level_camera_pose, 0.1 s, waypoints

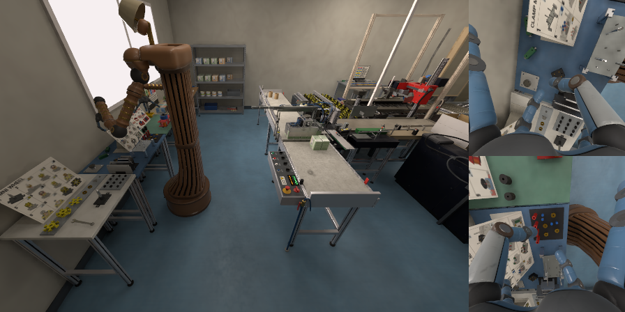R -1041 767 2024, 0 100 -1, 67 0 -75, 60, tips 0 -40 178, 146 0 157, 0 40 179, -146 0 157. L -1218 753 1507, -23 97 8, 51 5 86, 18, tips 0 19 179, 145 0 158, 0 -19 178, -146 0 157. Base. Camera 1101, 0 58 82, 100 0 0
R240692756500600499567500425060t500500500i500500500m500500500r500500500 L196688627477597508551505586018t500500500i500500500m500500500r500500500 B500500500

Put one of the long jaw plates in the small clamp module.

R240692756499600499567500425061m500500499 L197689617477597508551505586018
